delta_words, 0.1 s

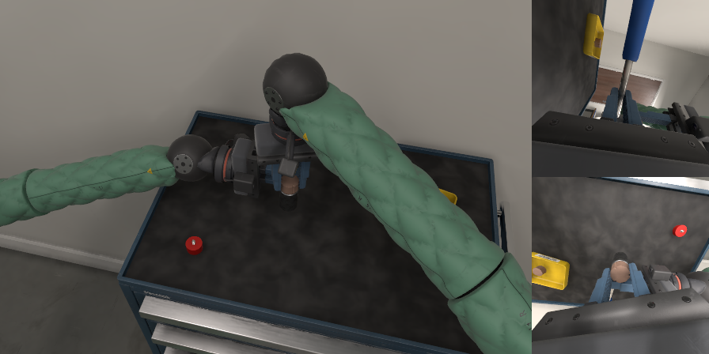R 40 651 528, 0 100 1, -99 0 -12, 30. L 61 694 570, 97 0 -23, 0 -100 0, 10. Camera 817, 0 77 64, 100 0 0

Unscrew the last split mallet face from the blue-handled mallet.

R right 1 tipaway 0 close 5 L up 1 tipaway 0 close 10
